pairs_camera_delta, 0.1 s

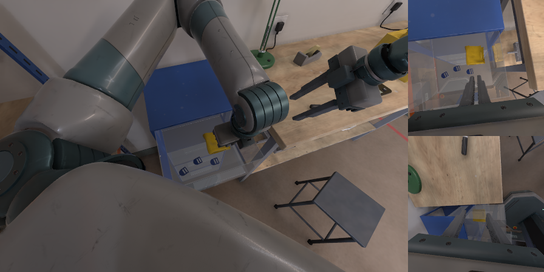R 291 -91 439, -23 23 95, -1 97 -23, 60. L 89 22 488, -2 27 96, 95 -31 10, 9. Camera 675, 0 -51 -86

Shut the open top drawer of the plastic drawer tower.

R: position x=+0 y=+0 z=+0 | L: position x=+14 y=+38 z=-47 rotation rx=-5.0 ry=-0.1 rz=+0.0 grip=-9
